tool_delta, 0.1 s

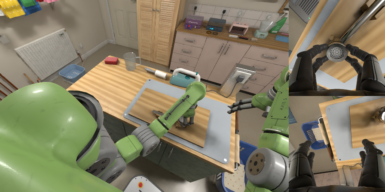R 479 488 284, 0 100 2, -80 -1 60, 126, tips 18 -74 147, 18 74 147, -18 74 147, -18 -74 147. L 227 642 360, 0 100 0, -22 0 97, 44, tips 19 30 146, 18 -30 146, -18 -30 146, -18 31 146. Base. Camera 723, 0 76 65, 100 0 0

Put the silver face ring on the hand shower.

R500500500t500500500i500500500r500500500 L500500501499500555485t500494499i500510498m500510498r500490498 B500500500
